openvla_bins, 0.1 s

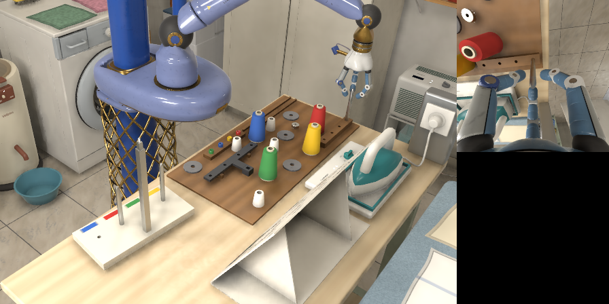R 402 -196 1606, -4 80 59, 97 -12 23, 29, tips 0 -22 146, 20 11 147, -20 12 147. Base. Camera 916, 4 -80 -59

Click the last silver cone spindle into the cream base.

127 135 133 128 128 128 53 128 128 128 128 128 128 128 128 128 128 128 128
